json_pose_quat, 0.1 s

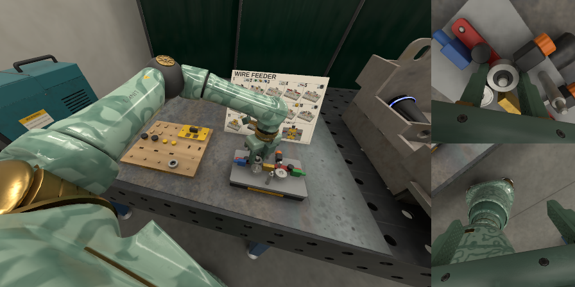R 334 -195 333, 0 0 -100, 0 -100 0, 110. L 521 118 73, 0 1 -100, 85 -53 0, 38. Base. Head 35 44. Camera 146 47 494, 59 41 -70, 57 -82 0
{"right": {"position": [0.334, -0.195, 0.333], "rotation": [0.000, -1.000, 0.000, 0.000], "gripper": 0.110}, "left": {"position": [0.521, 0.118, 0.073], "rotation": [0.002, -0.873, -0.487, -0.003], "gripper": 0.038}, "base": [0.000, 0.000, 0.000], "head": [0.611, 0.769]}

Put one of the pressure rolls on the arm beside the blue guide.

{"left": {"position": [0.521, 0.119, 0.072], "rotation": [0.000, -0.873, -0.487, -0.002], "gripper": 0.029}}
